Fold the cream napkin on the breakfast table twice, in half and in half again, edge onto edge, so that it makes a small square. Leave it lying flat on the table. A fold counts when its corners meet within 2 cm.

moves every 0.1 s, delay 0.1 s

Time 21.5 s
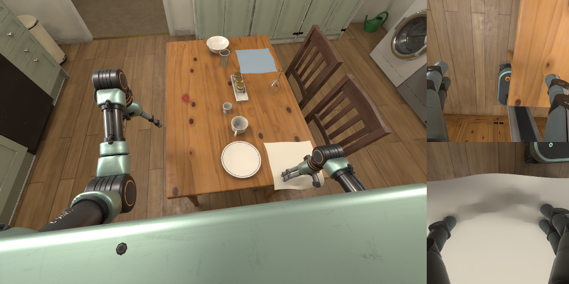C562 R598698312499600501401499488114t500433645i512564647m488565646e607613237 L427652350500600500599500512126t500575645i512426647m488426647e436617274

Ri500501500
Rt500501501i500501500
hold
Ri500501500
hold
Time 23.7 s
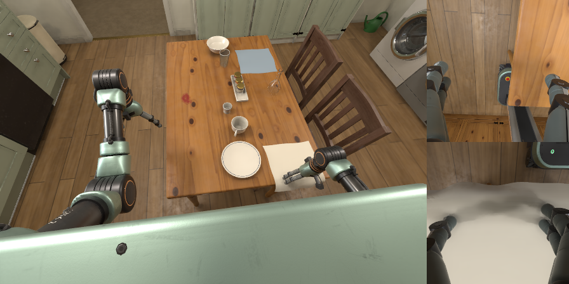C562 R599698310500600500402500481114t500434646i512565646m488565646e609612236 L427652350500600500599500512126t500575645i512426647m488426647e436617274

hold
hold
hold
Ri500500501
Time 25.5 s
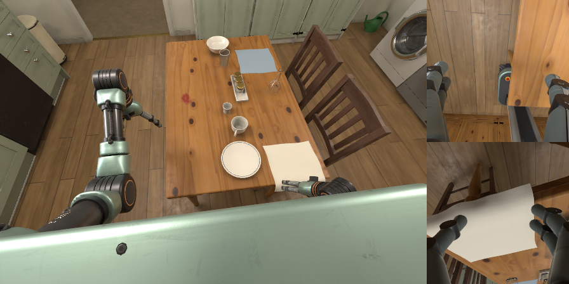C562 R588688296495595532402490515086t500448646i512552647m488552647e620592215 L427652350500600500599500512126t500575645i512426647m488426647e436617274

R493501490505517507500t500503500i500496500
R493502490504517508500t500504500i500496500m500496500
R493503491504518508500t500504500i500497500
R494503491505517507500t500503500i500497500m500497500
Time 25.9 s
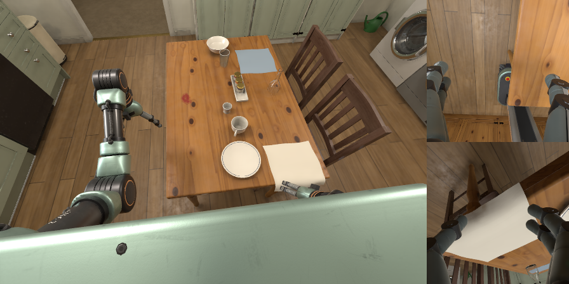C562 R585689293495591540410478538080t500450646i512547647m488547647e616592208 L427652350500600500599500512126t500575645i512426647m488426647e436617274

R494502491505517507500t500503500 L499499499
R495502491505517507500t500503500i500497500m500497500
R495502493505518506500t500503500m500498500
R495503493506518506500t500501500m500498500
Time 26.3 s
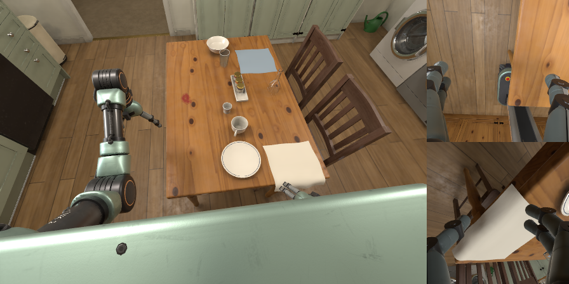C562 R583690289496588548425466557073t500453646i512544647m488544647e610593201 L427652350500600500599500512126t500575645i512426647m488426647e436617274

R495503493506517506500t500504500i500496500m500495500
R496503494506517505500t500500499i500499500m500499500
R496502495507517505500t500504500i500497500m500497500
R496503495507517505500m500499500
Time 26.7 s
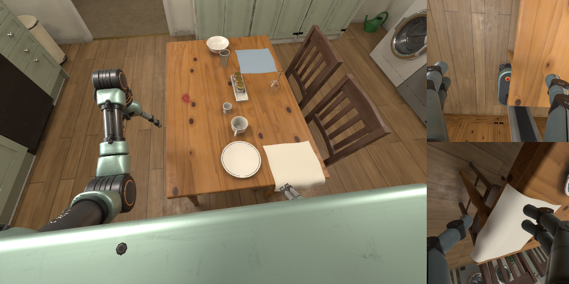C562 R582692287502583555445455571067t500456646i512541647m488541647e599595194 L427652350500600500599500512126t500575645i512426647m488426647e436617274

R496504495507517505500m500497500
R497504496508517505500m500499500
R497504496508517505500
R497504497508517505500
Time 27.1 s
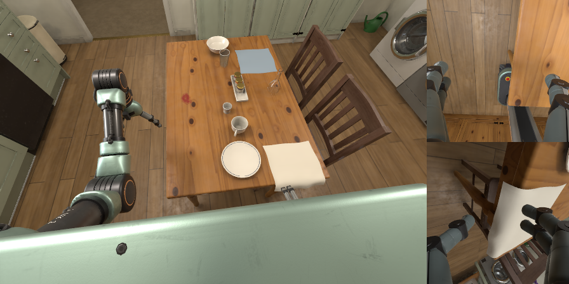C562 R580693286511578562468444576063t500459646i512540647m488539647e587598189 L427652350500600500599500512126t500575645i512426647m488426647e436617275

R498504498508517505500
R499504500509517505500
R499505501510516504500
R499506501512514503500
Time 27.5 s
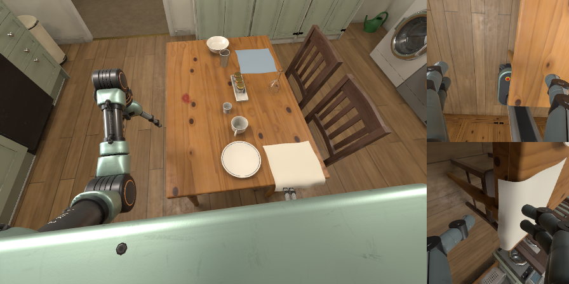C562 R580695285522571567491433574063t500459646i512540647m488539647e576601187 L427652350500600500599500512126t500575645i512426647m488426647e436617275

R500507502513510503500
R500508503513505504500
R500509504512501505500
R500510508511496505500
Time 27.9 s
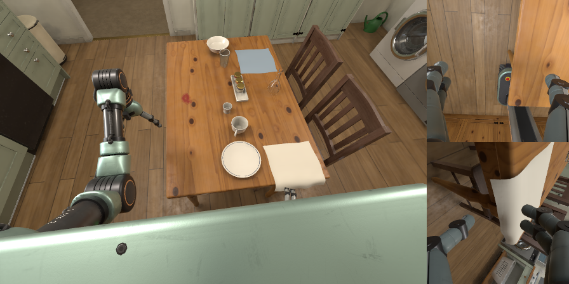C562 R580698287529560575505421561063t500459646i512540647m488539647e570605189 L427652350500600500599500512126t500575645i512426647m488426647e436617275

R501512511511493506500
R502512515509493506500
R502509519505495505500
R501505523502497503500
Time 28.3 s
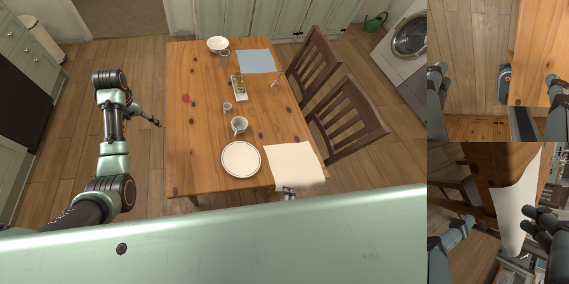C562 R580703292519550585508413549063t500459646i512540647m488539647e573610195 L427652350500600500599500512126t500575645i512426647m488426647e436617275

R501502524501498501500t500501500i500499500m500499500
R501497520t500502500i500498500m500498500
R500492513t500506499i500496499m500496499
R500487505t500508500i500492500m500492500
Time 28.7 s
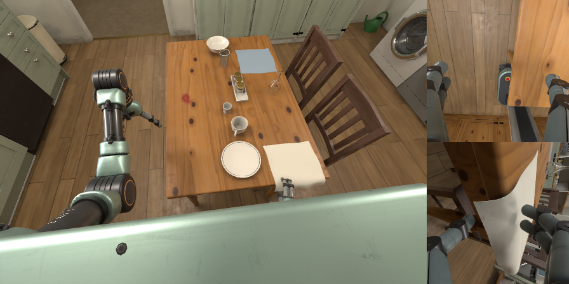C562 R580704301515548586508412547062t500460646i512539647m488538647e575614201 L427652350500600500599500512126t500575645i512426647m488426647e436617274

R500484497t500501500i500499500m500499500
R499487492t500504500i500496500m500496500
R498493491t500504500i500496500m500496500
R499497493t500512500i500488500m500488500
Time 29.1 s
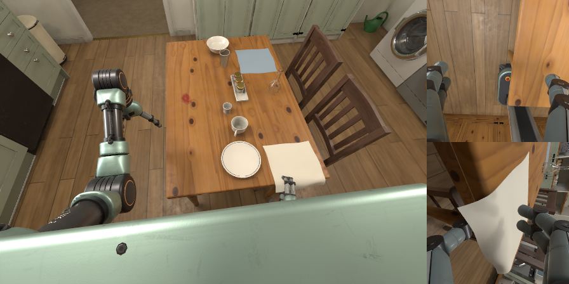C562 R580699302515549586508413548052t500465645i512535647m488534646e577611198 L427652350500600500599500512126t500575645i512426647m488426647e436617274

Rt500512500i500488500m500488500
R500499498t500512500i500488500m500488500
Rt500502500i500498500m500499500
Rt500505498i500496499m500496499
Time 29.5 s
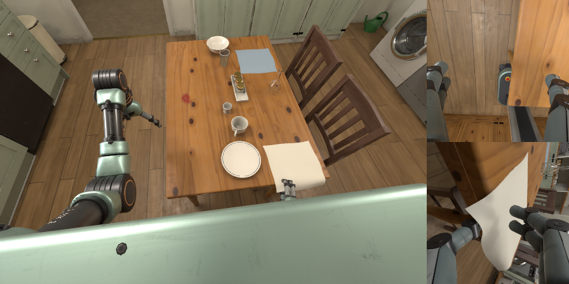C562 R580698300515548586508412548026t500478645i512522647m488521647e577611197 L427652350500600500599500512126t500575645i512426647m488426647e436617274

Rt500501500i500499500m500499500
Rt500505499i500496499m500496499
R500500499t500506499i500495499m500495499
Rt500499500i500499500m500500501
R500500499t500501500i500498500m500498500
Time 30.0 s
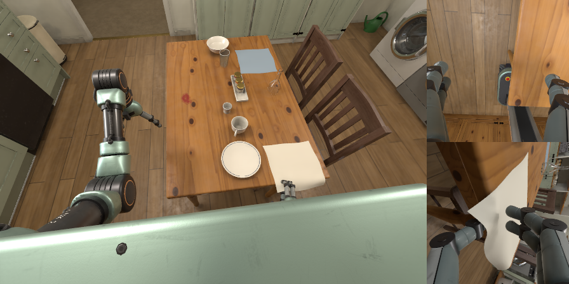C562 R580698300515548586508412548016t500484644i512518646m488517646e577610197 L427652350500600500599500512126t500575645i512426647m488426647e436617274

Rt500497501i500502501m500502501
Rt500502500i500499500m500499500
Rt500505499i500496499m500496499
Rt500508497i500494498m500494498
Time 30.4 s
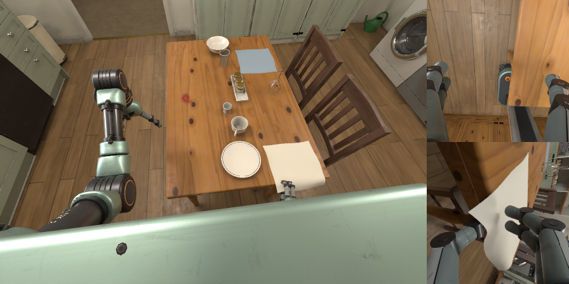C562 R580699300515548586508412548016t500484645i512517646m488517646e576611197 L427652350500600500599500512126t500575645i512426647m488426647e436617274

Rt500497501i500500501m500500501
Rt500495502m500503501
Rm500503501
hold
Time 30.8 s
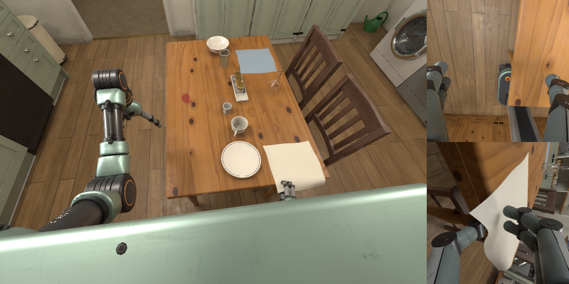C562 R580699300515548586508412548014t500484645i512515647m488516646e576611197 L427652350500600500599500512126t500575645i512426647m488426647e436617274

Ri500501500
hold
hold
hold
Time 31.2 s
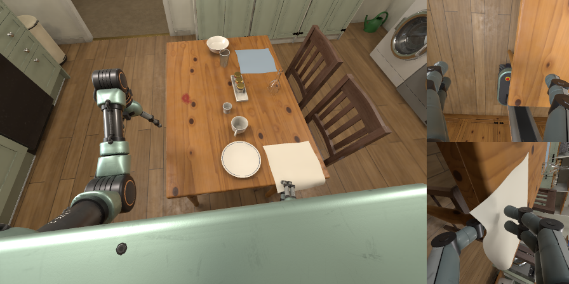C562 R580699300515548586508412548016t500483645i512516647m488516647e576611197 L427652350500600500599500512126t500575645i512426647m488426647e436617274

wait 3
Rt500505500i500495500m500495500
hold
Rt500505500i500494500m500495500
Rt500505500i500494500m500495500
Rt500505500i500494500m500495500
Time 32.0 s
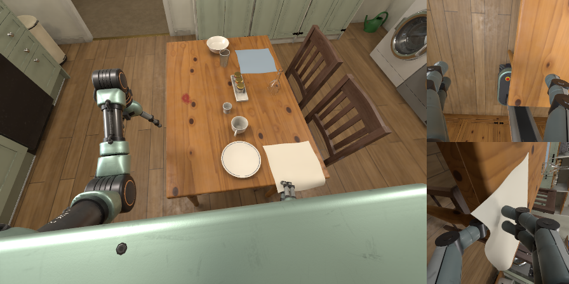C562 R580699300515548586508412548007t500488646i512512647m488512647e576611197 L427652350500600500599500512126t500575645i512426647m488426647e436617274

Rt500505500i500494500m500495500
R500499500499500500500t500505500i500494500m500495500
R501498500496501500500t500505500i500494500m500495500
R501497499494500499500t500507499i500493499m500494499
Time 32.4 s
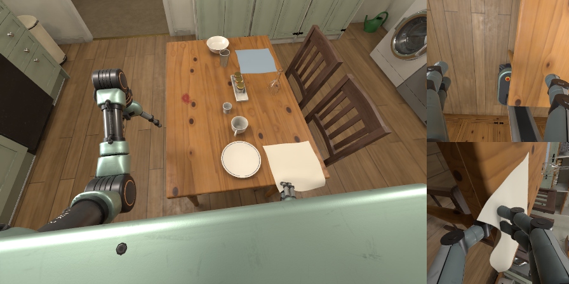C562 R580699300515549586508413548000t500492646i512507648m488508647e577611197 L427652350500600500599500512126t500575645i512426647m488426647e436617274

R501495500493499499500t500504498i500495498m500497499
R500495500492499499500t500508496i500492496m500493497
R500496501492500499500t500512495i500489495m500491496
R500496501492500498500t500514494i500489495m500490496
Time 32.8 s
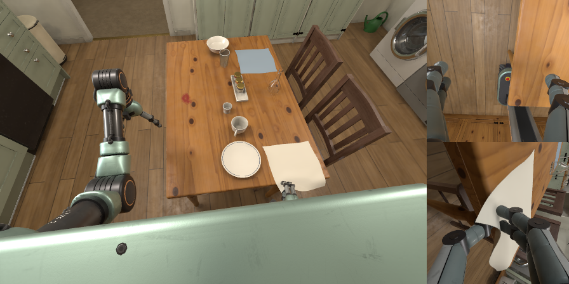C562 R580697300515557581507418557000t500492647i512505648m488507648e579609196 L427652350500600500599500512126t500575645i512426647m488426647e436617274

R501496501492499498500
R501496500492499499500
R501496500490500499500
R501494502486500498500
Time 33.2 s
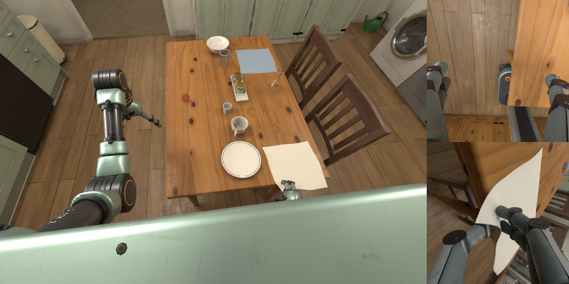C562 R581696301516566574505425566000t500493647i512505648m488506648e581608196 L427652350500600500599500512126t500575645i512426647m488426647e436617274

R501493504483500498500
R500493504482500499500
R500492505482500499500
R501492506482501498500
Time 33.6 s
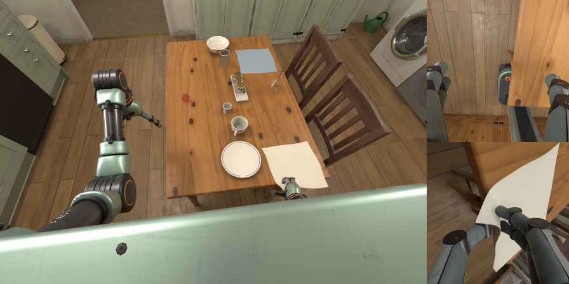C562 R581694302518580557504441581000t500493647i512504648m488506648e584610200 L427652350500600500599500512126t500575645i512426647m488426647e436617274

R501492507482502498500
R501492508482503498500
R502492510482503498500
R502493512482503499500
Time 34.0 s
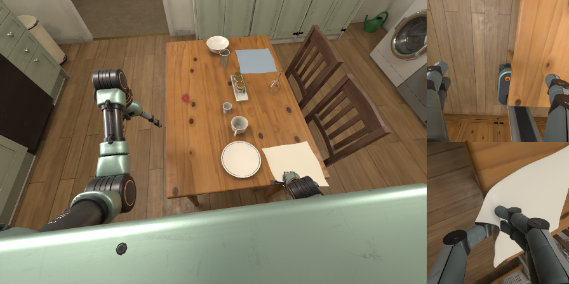C562 R582691304521592534505464593000t500493647i512504648m488507648e586616210 L427652350500600500599500512126t500575645i512426647m488426647e436617274

R503492514482502499500
R503490519482501498500
R503489523483499498500
R503489526486497499500
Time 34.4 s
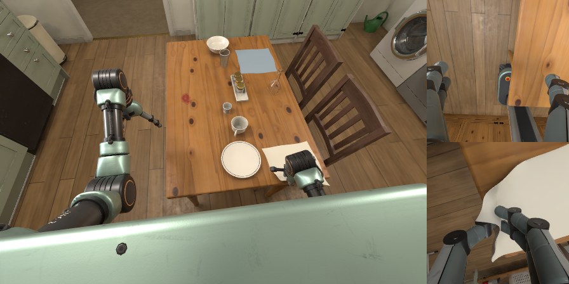C562 R583688310523597509507489599000t500493647i512504647m488507648e585623227 L427652350500600500599500512126t500575645i512426647m488426647e436617274

R502492528489496499500
R502495529492495499500
R500498529493494499500
R498501529495494499500
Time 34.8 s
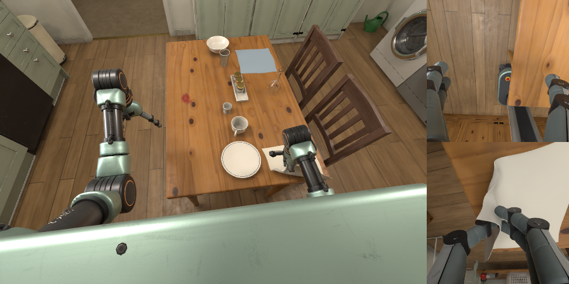C562 R584685322525597494501506600000t500493647i512504647m488507648e581626246 L427652349500600500599500512126t500575645i512426647m488426647e436617274

R497503528497494499500
R497505528498495499500
R496506527498496499500
R494507524
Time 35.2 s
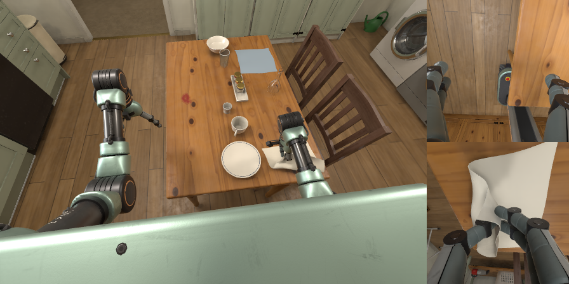C562 R583687334527596489493513599000t500493647i512504647m488507648e575626261 L427652349500600500599500512126t500575645i512426647m488426647e436617274

R492507521499499500500
R489507517497500499500
R485508514497500499500
R483508510497501499500
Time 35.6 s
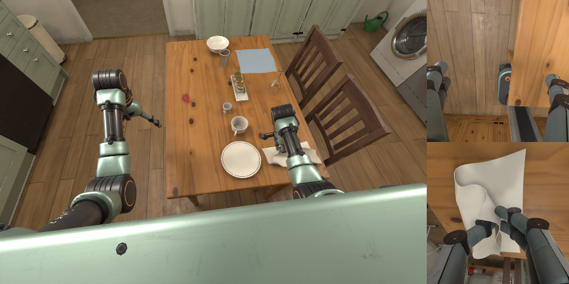C562 R580690343527595486491517598000t500494647i512504647m488507648e569624272 L427652349500600500599500512126t500575645i512426647m488426647e436617274

R484507507496501499500
R491503503
R498500500
hold
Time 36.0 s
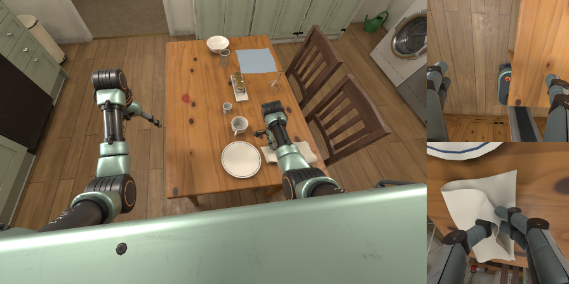C562 R574693347529594481492522597000t500494647i512504647m488507648e563621280 L427652349500600500599500512126t500575645i512426647m488426647e437617273

R500499499
hold
hold
hold
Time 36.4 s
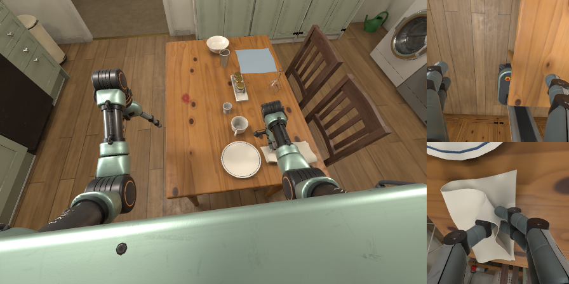C562 R574693347528594481492521597000t500494647i512504647m488507648e563622280 L427652349500600500599500512126t500575645i512426647m488426647e436617274

R500493493
R499487487
R496486485498501499500
R493490488497501499500
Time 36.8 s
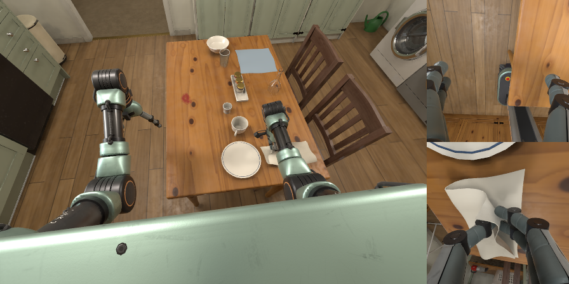C562 R574690344528594481492522597000t500494647i512504647m488507648e563623276 L427652349500600500599500512126t500575645i512426647m488426647e436617273

R492499495497500499500
R492507501497500499500
R495506503
hold
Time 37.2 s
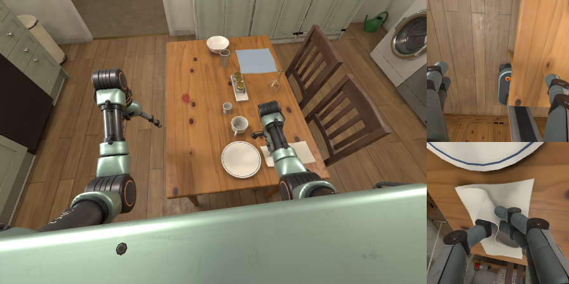C562 R571691342530593477493526596000t500494647i512504647m488507648e561623277 L427652349500600500599500512126t500575645i512426647m488426647e436617274

hold
R500499498
hold
R502502501499500500500
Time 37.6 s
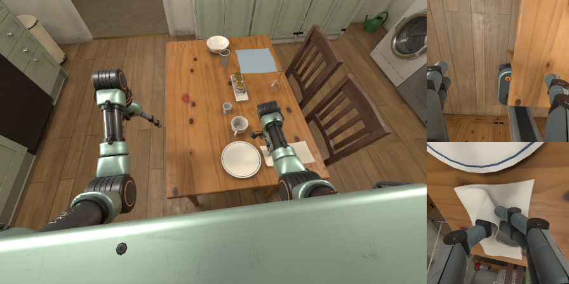C562 R571691343530593477493526596000t500494647i512504647m488507648e560623278 L427652349500600500599500512126t500575645i512426647m488426647e436617274

R505504503
R507504505499500500500
R506503505499500500500
R504501502
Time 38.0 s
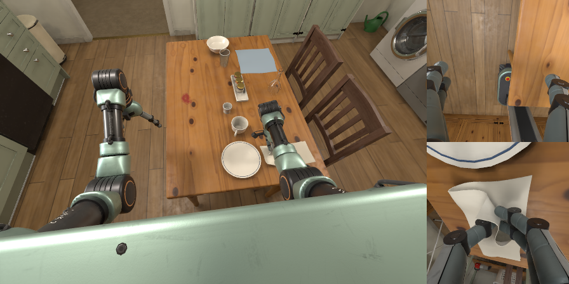C562 R573693344530592475494528596000t500494647i512504647m488507648e561621280 L427652349500600500599500512126t500575645i512426647m488426647e436617274

hold
R500499499
hold
R501497498
R506490492502500500500
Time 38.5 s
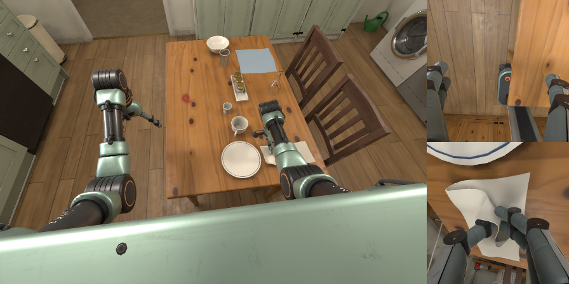C562 R573693345530592475494528596000t500494647i512504647m488507648e561621282 L427652349500600500599500512126t500575645i512426647m488426647e436617274

R512483486504500501500
R515481481506500501500
R516482479506500501500
R516485477506500502500
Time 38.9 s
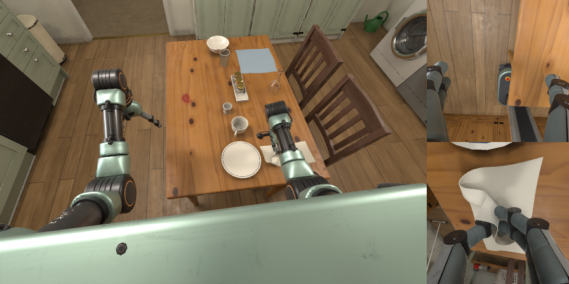C562 R577688340529594480493523597000t500494647i512504647m488507648e566624272 L427652349500600500599500512126t500575645i512426647m488426647e436617273

R516487480507500502500
R513492485506500501500
R509497493
R502504506
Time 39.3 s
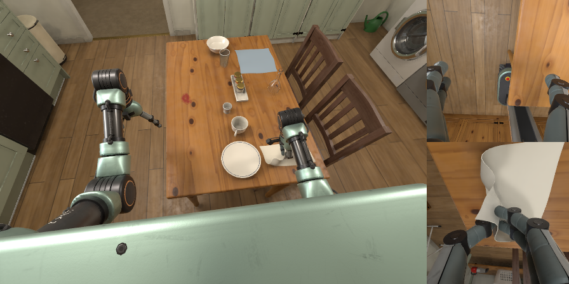C562 R583682333527596489492513599000t500494647i512504647m488507648e576626260 L427652349500600500599500512126t500575645i512426647m488426647e436617274

R496508517498500499500
R491511520496500499500
R489511519495500499500
R489511515495500499500
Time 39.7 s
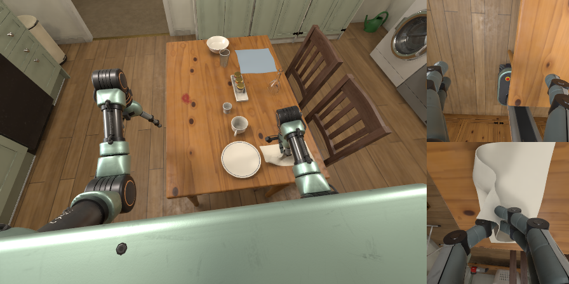C562 R583686338527595487493516599000t500494647i512504647m488507648e573626266 L427652350500600500599500512126t500575645i512426647m488426647e436617274

R487511513495500499500
R485511511495500499500
R485510509495500499500
R490506505
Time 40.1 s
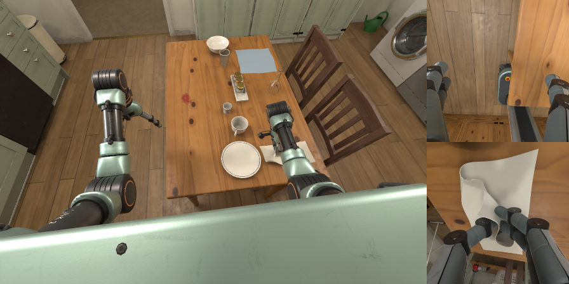C562 R577691344529593479493524597000t500494647i512504647m488507648e565622277 L427652349500600500599500512126t500575645i512426647m488426647e436617274

hold
hold
hold
hold
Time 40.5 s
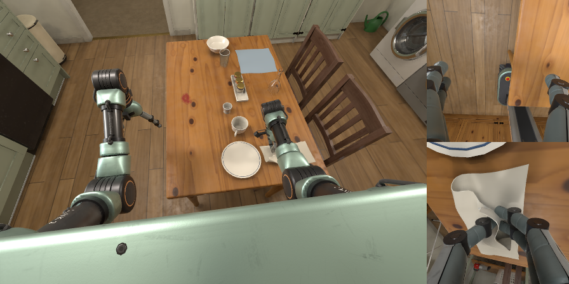C562 R575693345529593477493526596000t500494647i512504647m488507648e563621281 L427652349500600500599500512126t500575645i512426647m488426647e436617273

R492489492503500500500
R486478484506500501500
R486475477508500502500
R492477473509501502500
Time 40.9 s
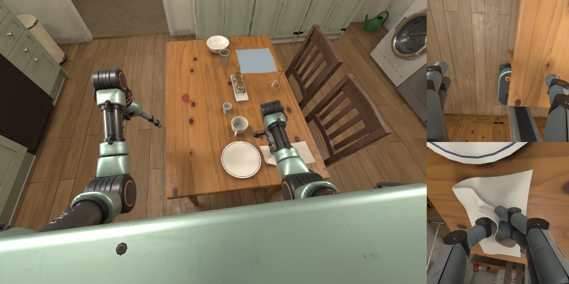C562 R572689342529594481493522597000t500494647i512504647m488507648e562624274 L427652349500600500599500512126t500575645i512426647m488426647e436617273

R498482469510503502500
R503486467511504502500
R505492465512504502500
R505497464513504502500
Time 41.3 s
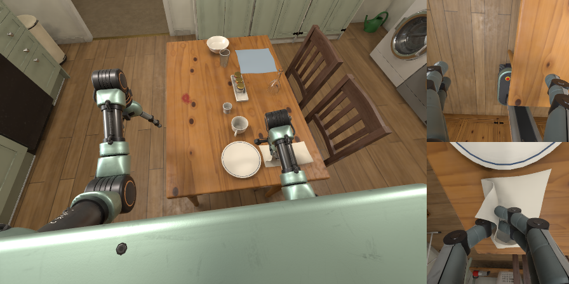C562 R570681331525597494496507600000t500494647i512504647m488507648e565629255 L427652349500600500599500512126t500575645i512426647m488426647e436617274

R505502464514505502500
R505506465515504502500
R503511465516503502500
R502515465517502502500
